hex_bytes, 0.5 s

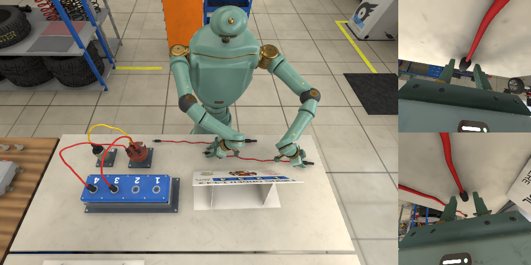R 57 936 464, -61 79 7, -11 0 -99, 38. L 564 937 409, 70 71 -7, 11 0 99, 44. Base. Camera 957, 0 84 54, 100 -1 0

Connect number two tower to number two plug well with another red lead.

80B7F581C800800800FFB80F801815800800800F62800800800
